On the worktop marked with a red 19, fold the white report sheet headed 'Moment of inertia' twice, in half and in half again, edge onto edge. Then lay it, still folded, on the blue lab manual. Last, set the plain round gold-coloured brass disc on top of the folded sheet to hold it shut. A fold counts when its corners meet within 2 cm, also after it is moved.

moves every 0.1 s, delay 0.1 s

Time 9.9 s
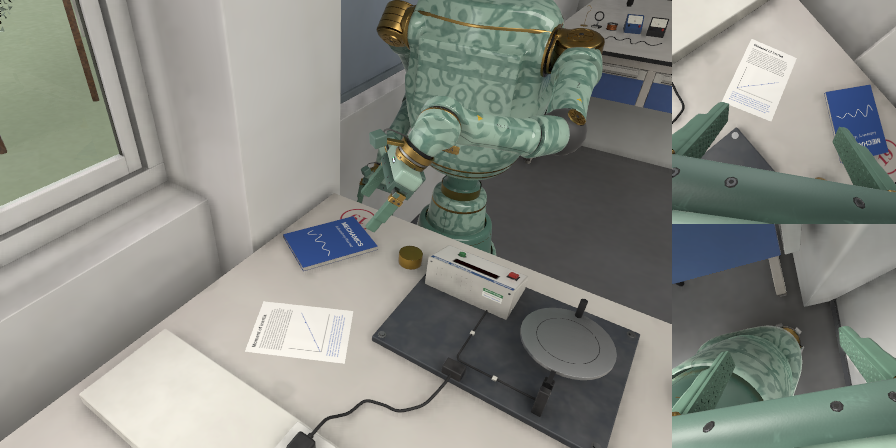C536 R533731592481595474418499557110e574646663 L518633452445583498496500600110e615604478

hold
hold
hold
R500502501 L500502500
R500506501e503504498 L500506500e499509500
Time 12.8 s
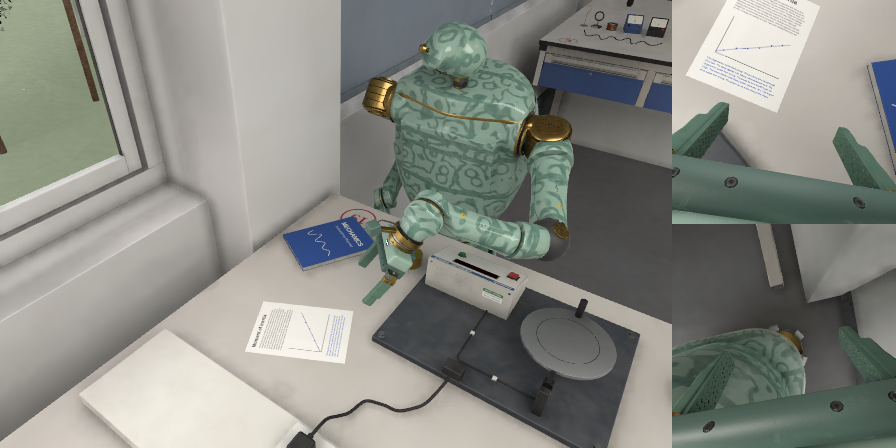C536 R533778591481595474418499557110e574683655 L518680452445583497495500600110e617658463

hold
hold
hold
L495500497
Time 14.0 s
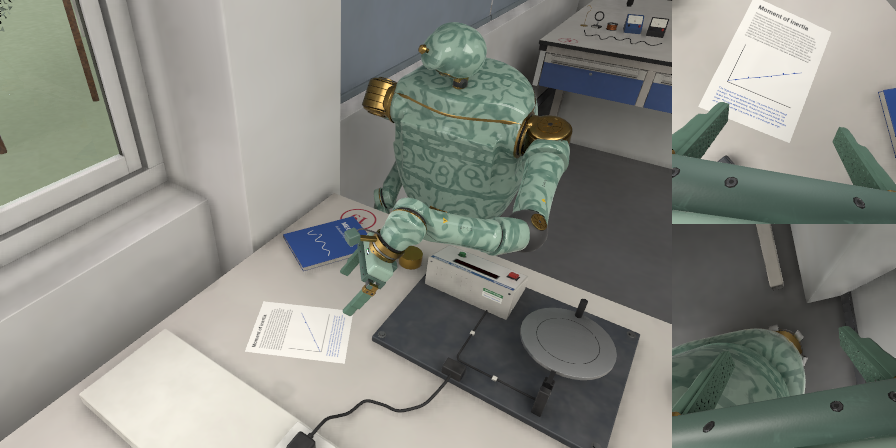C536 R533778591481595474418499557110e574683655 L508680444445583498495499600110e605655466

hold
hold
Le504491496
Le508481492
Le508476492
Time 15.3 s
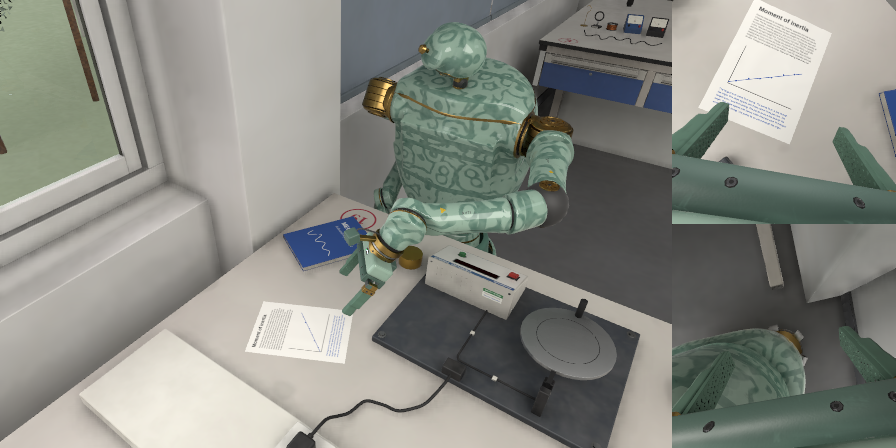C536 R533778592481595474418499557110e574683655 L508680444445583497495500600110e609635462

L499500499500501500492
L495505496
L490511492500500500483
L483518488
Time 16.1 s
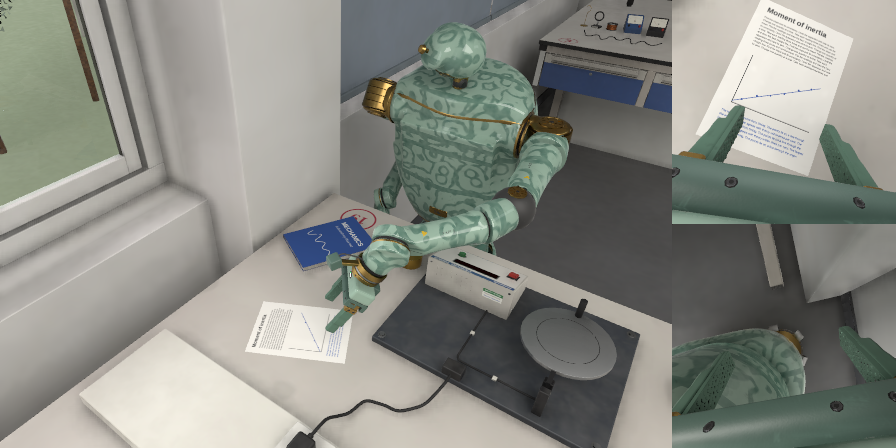C536 R533778592481595474418499557110e574683655 L499693437445584498496499600080e595643469

L498518499
L500515500
L501512500
L500506500
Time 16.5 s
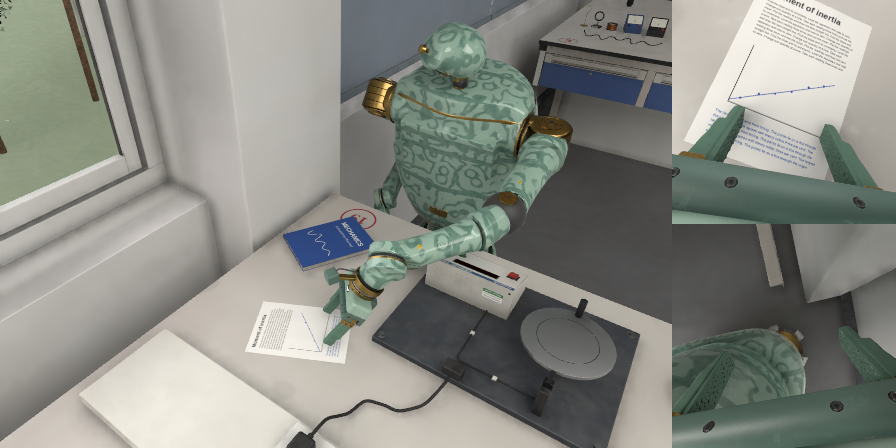C536 R533778592481595474418499557110e574683655 L498699436445583498496500600080e593647470

hold
hold
L505504510501496496500e507493494
R500499500 L511504521502492492500e512487490
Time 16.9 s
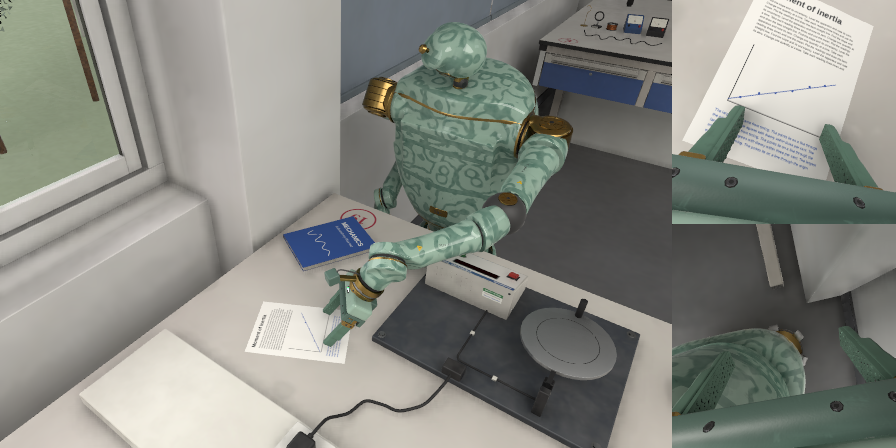C536 R533778592481595474418499557110e574683655 L499699438446584497494500600080e594646470

L516505531504490489500e512484492
L519505536505488488500
L520505538505487487500
L521505539506487486500
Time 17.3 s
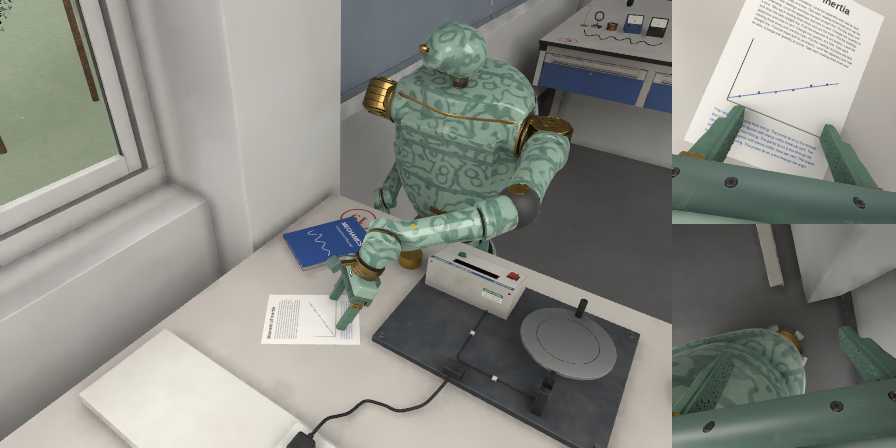C536 R533778592481595474418499557110e574682655 L506699451460591492477498597080e599638467

L521506539506486485500
L521506539506486485500
L521506540506487486500
L521505539506487487500e490485507
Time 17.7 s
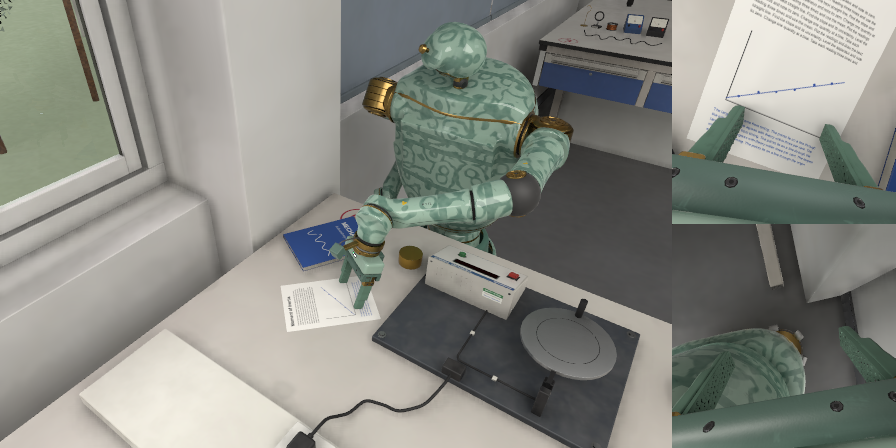C536 R533778592481595474418499557110e574682655 L512700465477597492460499592080e597632468

L519505535506488488500e489486508
L515503530505490490500
L509494518504494494500
L504482507502498497516
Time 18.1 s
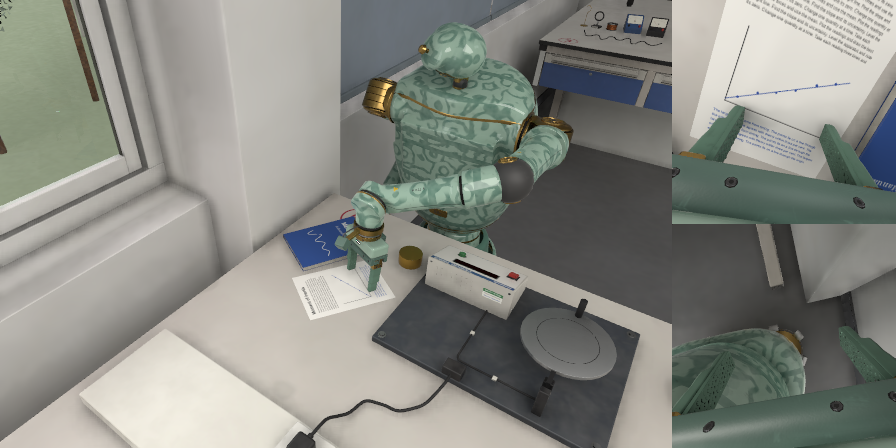C536 R533778592481595474418499557110e574683655 L519700478493600495447500585080e593626471

L502469499502505497500
L503462497502510496525
L504465496503512496500
L504472496502511496500
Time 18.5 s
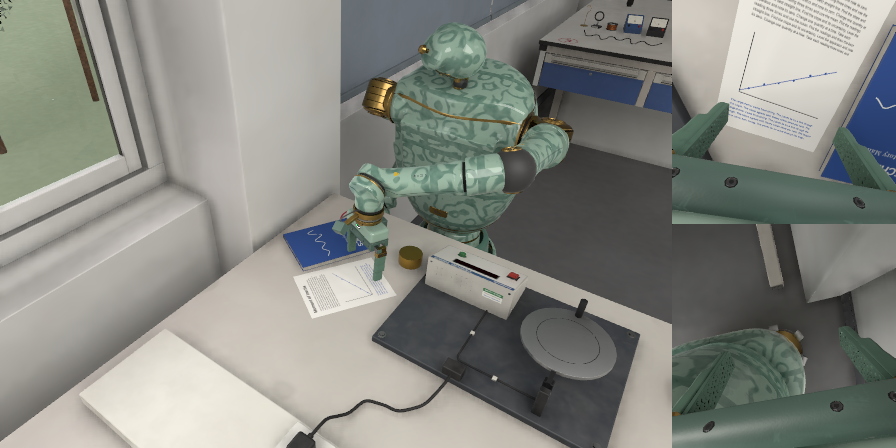C536 R533778592481595474418500557110e574682655 L520686477498600499456500590110e593619472

L502483497501507497500
hold
hold
hold
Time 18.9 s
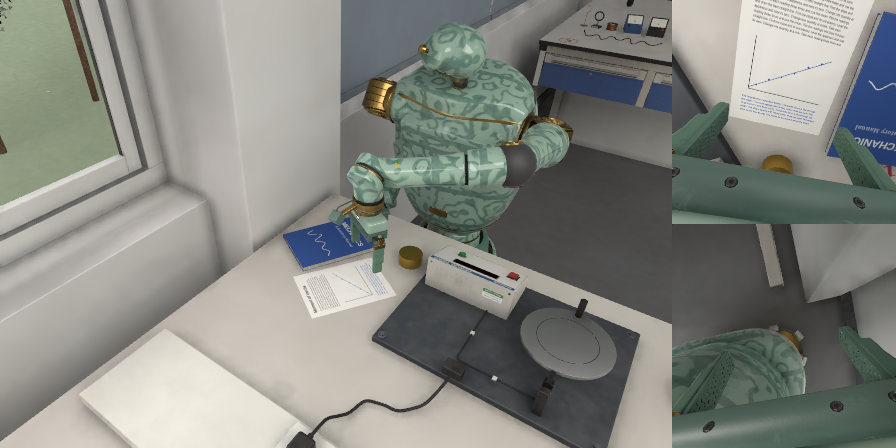C536 R533778592481595474418499557110e574682655 L521682476500600500462500592110e593618473

L501511500
L501522500500501500500
L501531499
L501532499500501500500
L501529500
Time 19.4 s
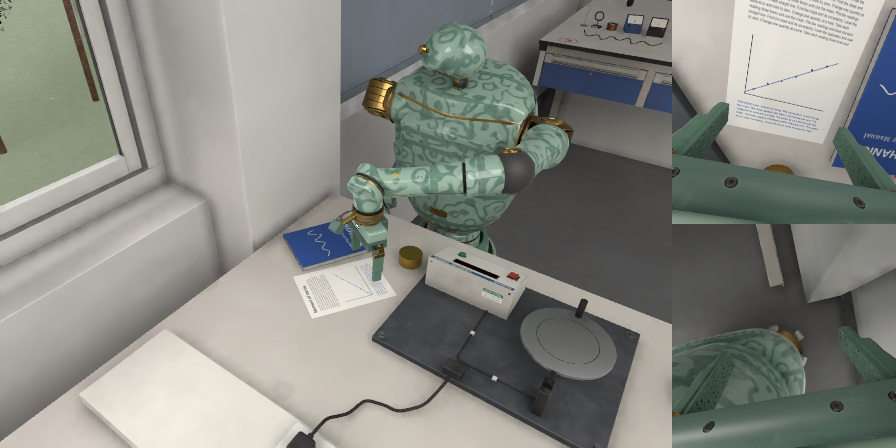C536 R533778592481595474418499557110e574682655 L521691476500600500463500593110e592625471

L500524500
L500519500
L500515500
L500508501
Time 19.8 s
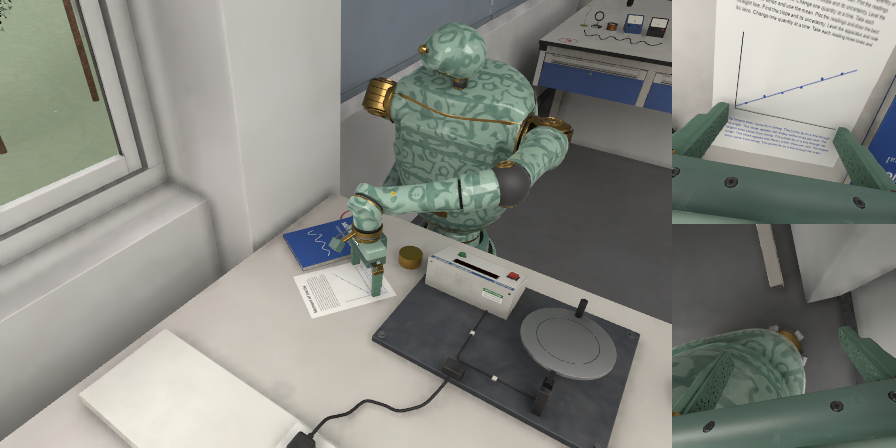C536 R533778592481595474418499557110e574682655 L521700476500600500463500593110e592629471

hold
hold
hold
L501507501500500500490
L501507501500500499490
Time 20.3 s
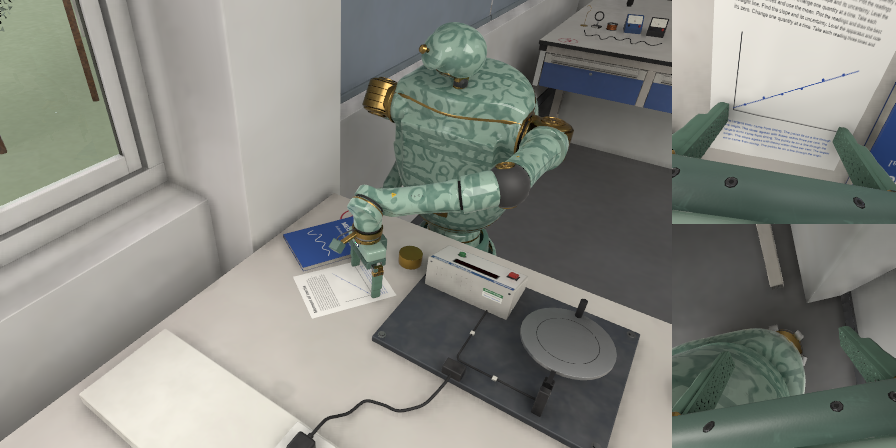C536 R533778592481595474418499557110e574683655 L521700476500600500463500593110e592629471

L501507501500500499490
hold
hold
hold
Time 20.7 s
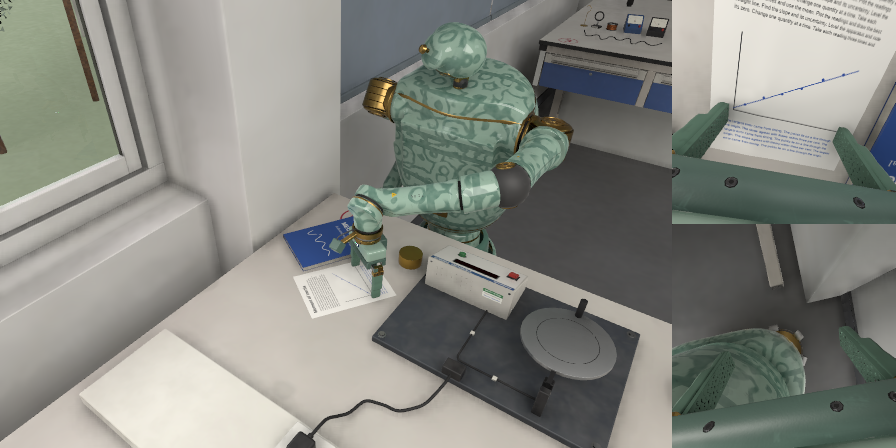C536 R533778592481595474418499557110e574683655 L521700476500600500463500593100e592629471

L501507500
hold
L501507500500501499493
L501506500
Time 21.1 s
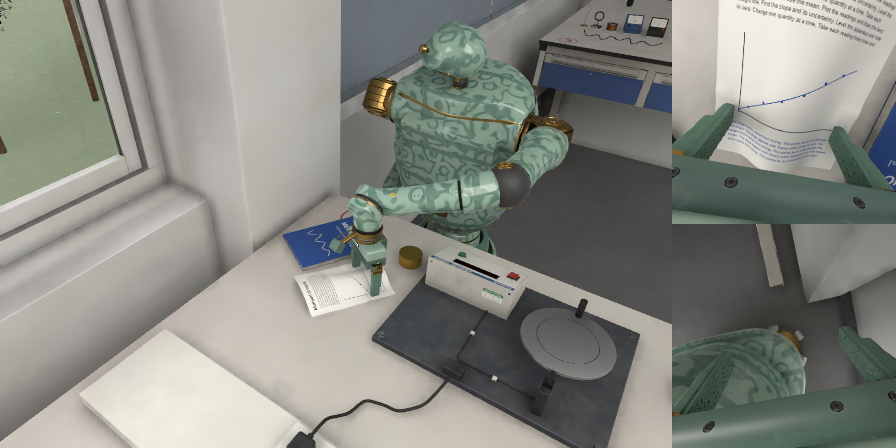C536 R533778592481595474418499557110e574683655 L521700476500600500463500593093e592630471

L501505500500500500490
hold
L501504500500500499494
R500500500 L501503500
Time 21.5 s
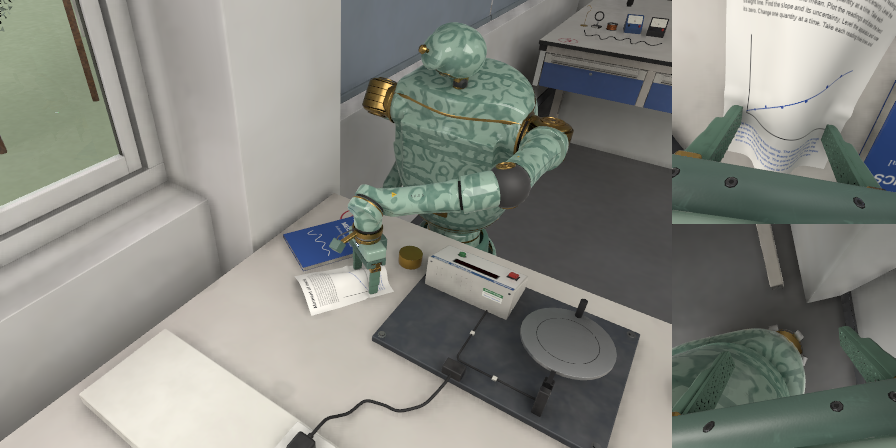C536 R533778592481595474418499557110e574683655 L521700476500600500463500593078e592629471

L501502500500500500490
L501499500500500500490
L500497500500500500490
L500494500500500500490
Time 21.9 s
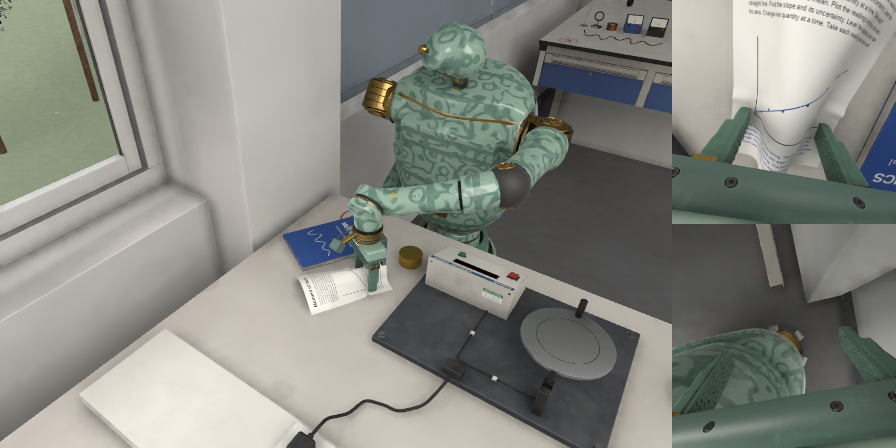C536 R533778592481595474418499557110e574683655 L521700476500600500463500593058e592629471

L500493500500500500490
L501494500500500500490
L500496500500500500490
L500496501500500500490
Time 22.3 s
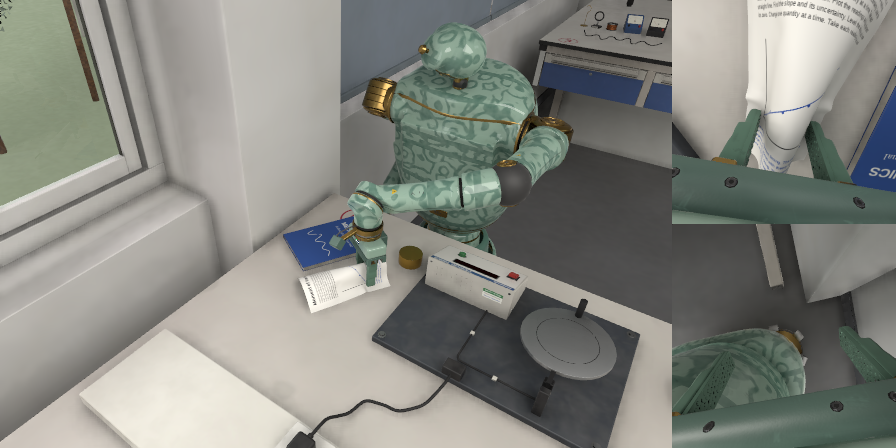C536 R533778592481595474418499557110e574682655 L521698476500600500463500593038e592628471

L500496501500500500490
L500497500
L500497500500500500490
L500497500500500500490
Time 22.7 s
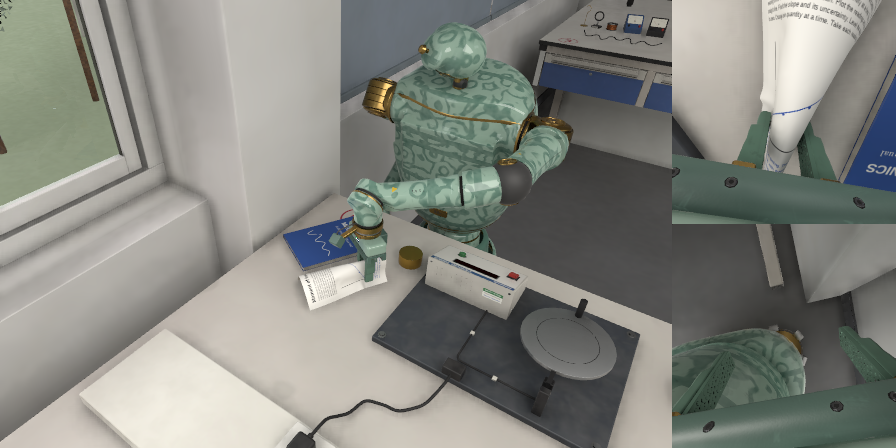C536 R533778592481595474418499557110e574682655 L521696476500600500463500593018e592627471

L501497500500500500491
L501498500500500500491
L500498500500500500495
L500498500
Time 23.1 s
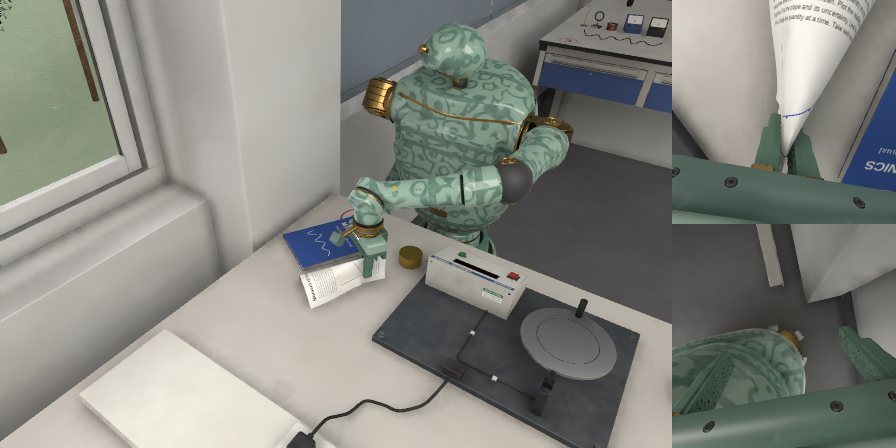C536 R533778592481595474418499557110e574682655 L521696476500600500463500593002e592627471

hold
hold
L500501500500500500533
L500502501
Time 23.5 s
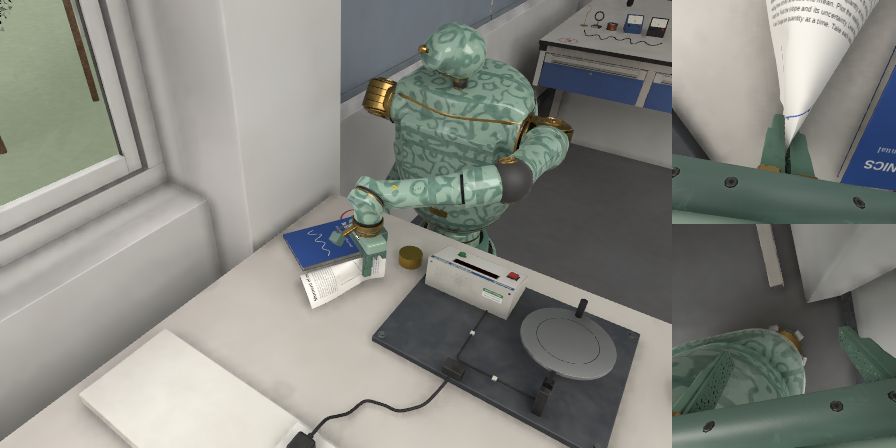C536 R533778592481595474418499557110e574682655 L521695476500600500463500593019e592626471

L500502501500500500540
L501501500500500500540
L501501500500500500540
L500501500500500500535
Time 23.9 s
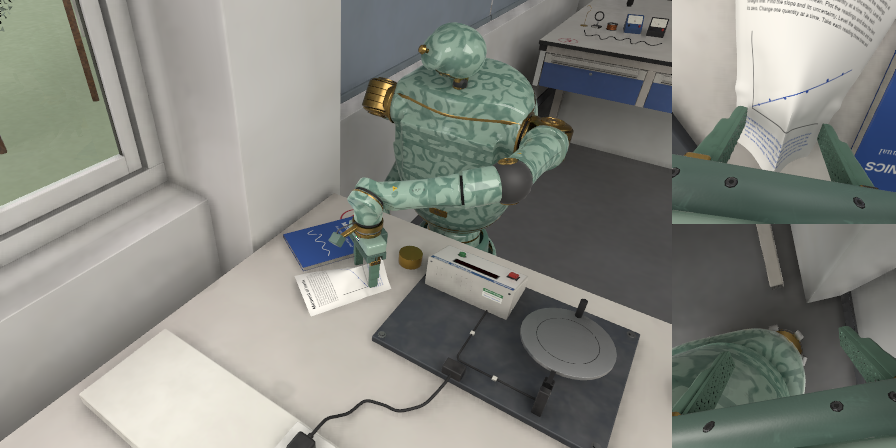C536 R533778592481595474418499557110e574683655 L521696476500600500463500593100e592627471

L495500498499500501500
L486497495499500503500
L474493491498500505500
L463490487497500508500e480502515
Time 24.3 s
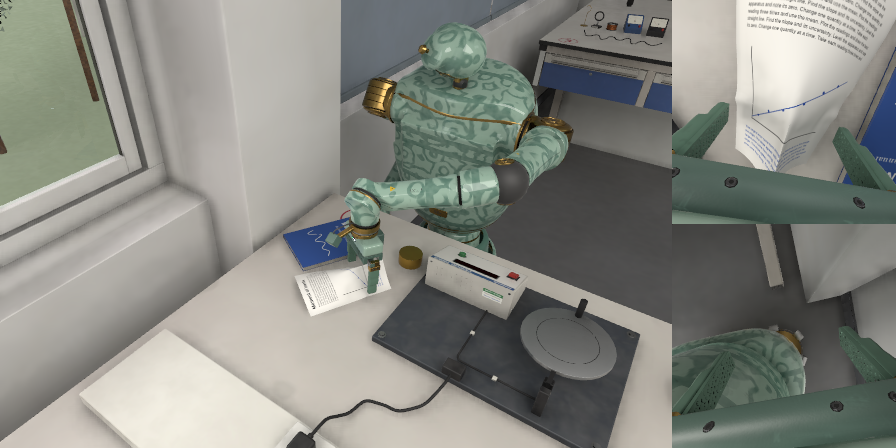C536 R533778592481595474418499557110e574683655 L515695474496600499463500593110e589628473

L457488484496500510500
L455487483496500511500
L459488485496500510500
L467490488497500508500
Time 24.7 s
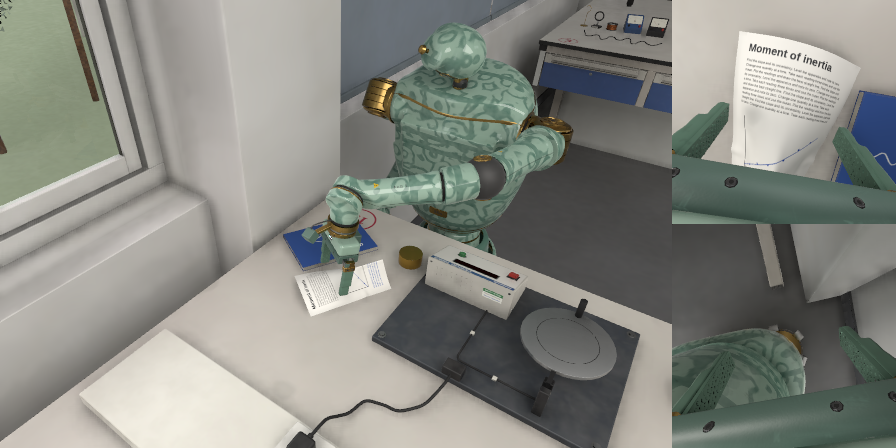C536 R533778592481595474418499557110e574683655 L498690467483598494463500593110e579631482

L479494493498500505500
L491497496
hold
hold
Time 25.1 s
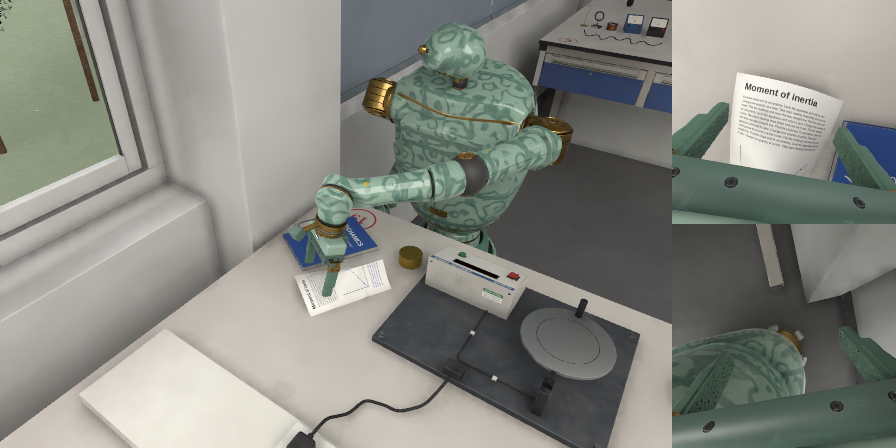C536 R533778592481595474418499557110e574683655 L492689465479597492463500593110e574632486

hold
L499510502499501500500
L499521503
L499525503500501500500
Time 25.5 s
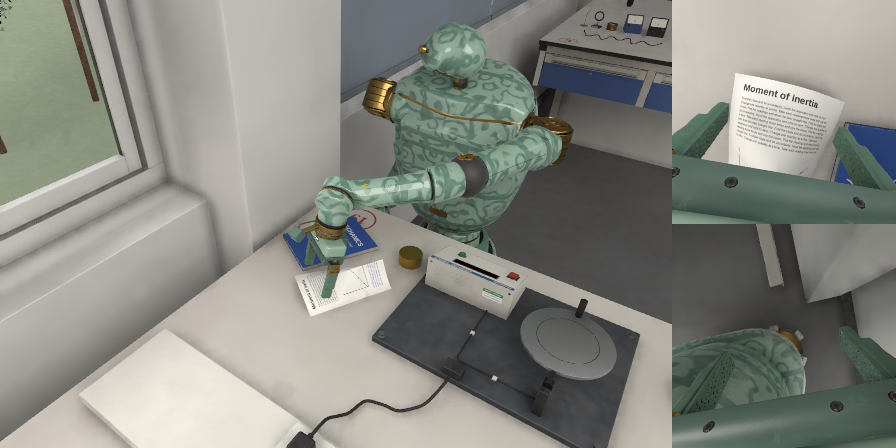C536 R533778592481595474418499557110e574683655 L492693465479597491464500593110e574635487

L500521501
L500518501
L500515500500500500490
L500508500500500500490
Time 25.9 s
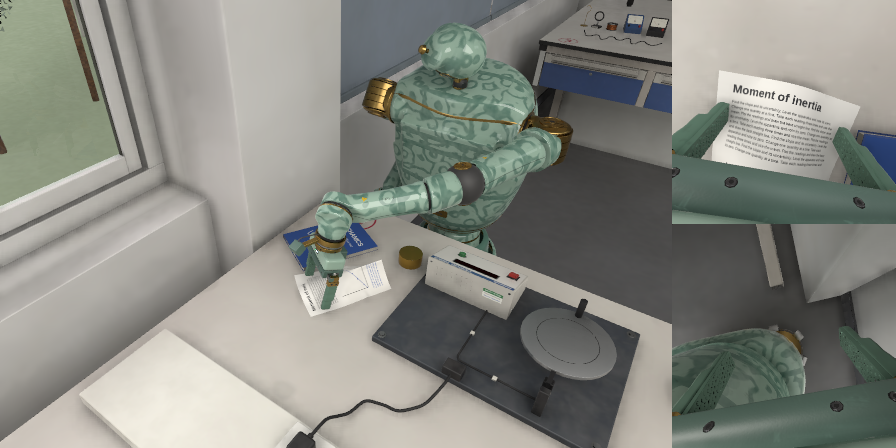C536 R533778592481595474418499557110e574682655 L492700466478597492464500593105e574639487

L501507500500501500490
hold
L500506500500500500490
L500505500
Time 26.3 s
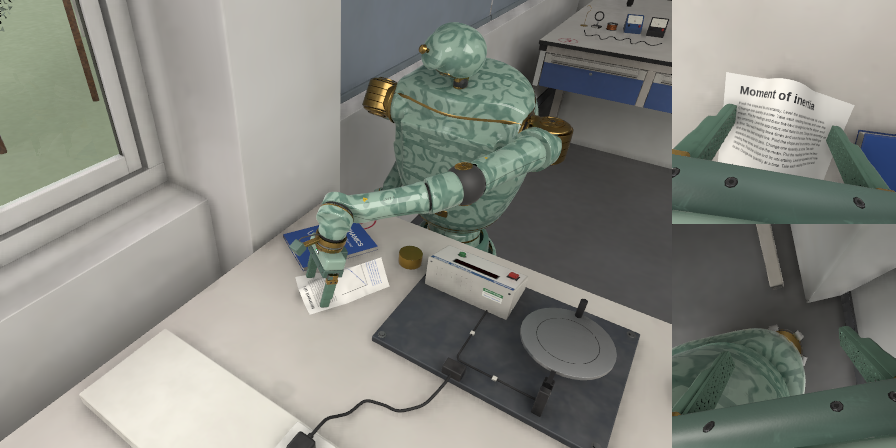C536 R533778592481595474418499557110e574683655 L492700466478597492465500594087e574639487

L500504500500500499490
L500504500500500499490
L500503500500500500492
L500501500
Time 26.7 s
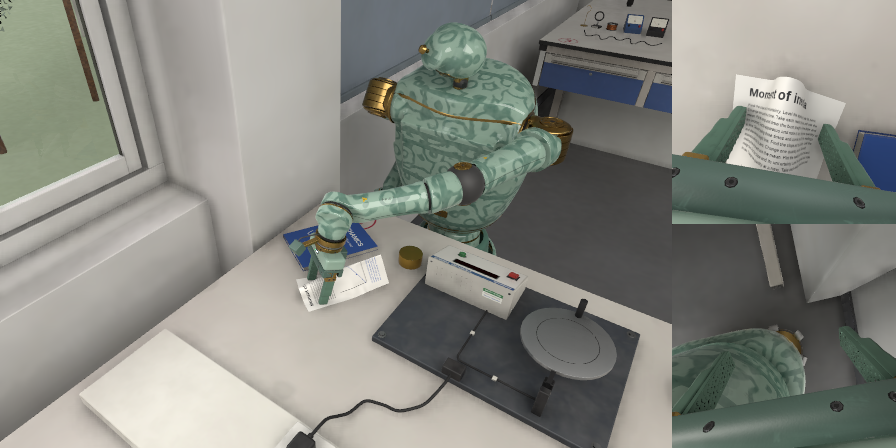C536 R533778592481595474418499557110e574683655 L492700466478597492465500594069e574639487

L501498499500500500490
L501496500
L500494500500500500490
L500493500
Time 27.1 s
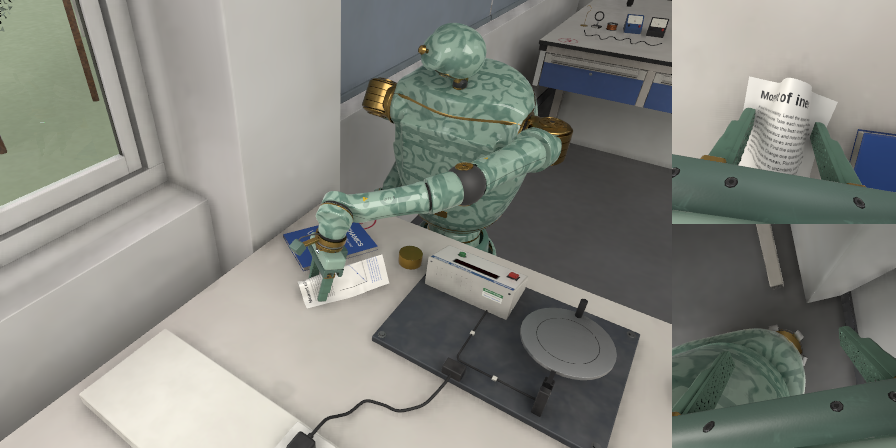C536 R533778592481595474418499557110e574683655 L492699466478597492465500594049e574638486

L500494500500500500490
L500495500
L500496501500500500490
L500497501
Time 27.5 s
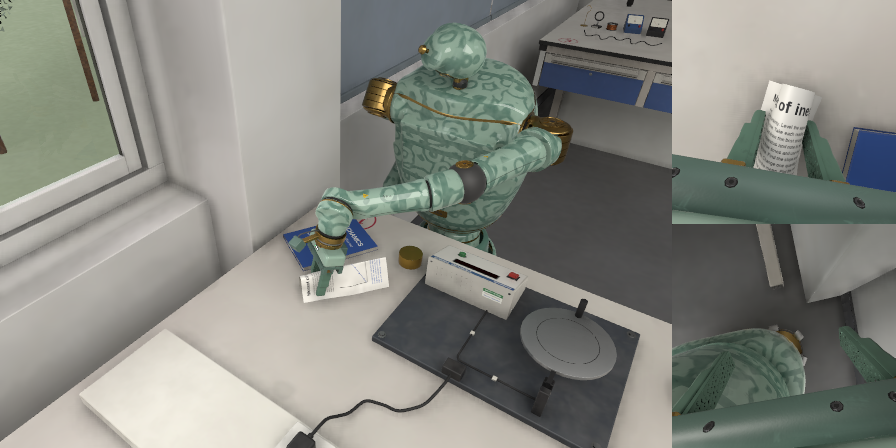C536 R533778592481595474418499557110e574683655 L492697466478597492465500594029e574637487

L500497500500500500490
L500497500500500500490
L500497501500500500490
L501497500500500500490
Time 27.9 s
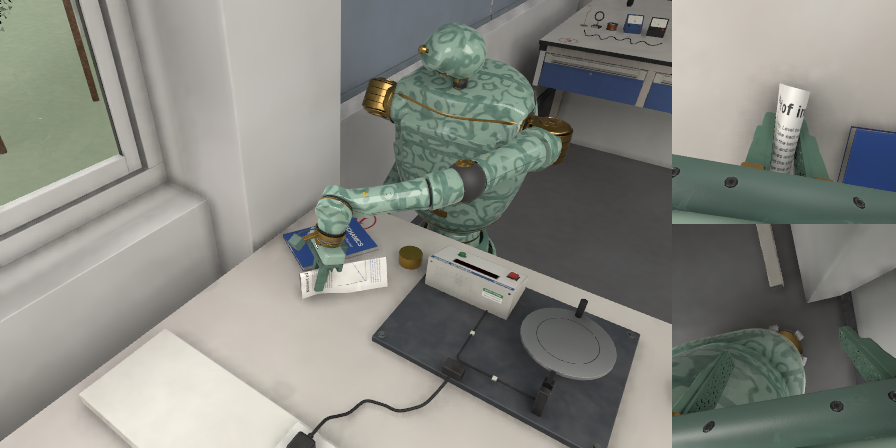C536 R533778592481595474418499557110e574683655 L492696466478597492465500594008e574636487

L501497500500500500495
L500497500
L500497501
L500494501
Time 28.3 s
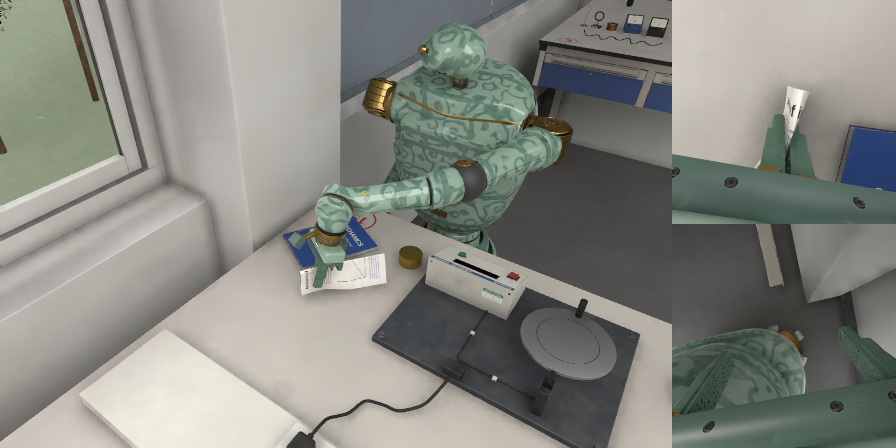C536 R533778592481595474418500557110e574683655 L492694466478597492465500594002e574636487

L501491500e500492500
L501485500
L500480500
L500485500
